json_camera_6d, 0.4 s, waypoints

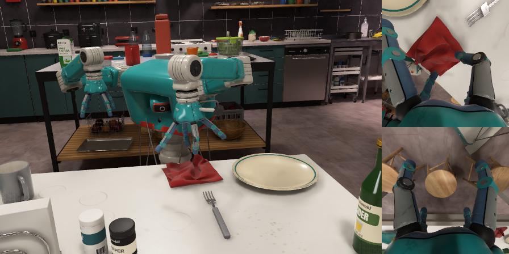R -365 -63 1285, 3 95 31, 78 17 -60, 126, tips 0 -73 123, 72 0 123, 0 72 123, -72 0 123. L 1 53 894, 7 96 29, 31 25 -92, 50, tips 0 32 123, 96 0 109, 0 -32 123, -92 0 112. Camera 426, -3 -95 -31
{"right": {"position": [-0.365, -0.063, 1.285], "rotation": [0.624, -0.258, 0.738, 0.781, 0.173, -0.600], "gripper": 0.126, "thumb": [0.000, -0.073, 0.123], "index": [0.072, 0.000, 0.123], "middle": [0.000, 0.072, 0.123], "ring": [-0.072, 0.000, 0.123]}, "left": {"position": [0.001, 0.053, 0.894], "rotation": [0.949, -0.155, 0.273, 0.305, 0.251, -0.919], "gripper": 0.050, "thumb": [0.000, 0.032, 0.123], "index": [0.096, 0.000, 0.109], "middle": [0.000, -0.032, 0.123], "ring": [-0.092, 0.000, 0.112]}}

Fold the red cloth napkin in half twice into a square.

{"right": {"position": [-0.366, -0.064, 1.285], "rotation": [0.624, -0.260, 0.737, 0.781, 0.169, -0.601], "gripper": 0.126, "thumb": [0.000, -0.073, 0.123], "index": [0.072, 0.000, 0.123], "middle": [0.000, 0.072, 0.123], "ring": [-0.072, 0.000, 0.123]}, "left": {"position": [0.052, 0.080, 0.934], "rotation": [0.859, -0.267, 0.436, 0.499, 0.252, -0.829], "gripper": 0.052, "thumb": [0.000, 0.033, 0.123], "index": [0.096, 0.000, 0.108], "middle": [0.000, -0.033, 0.123], "ring": [-0.096, 0.000, 0.108]}}
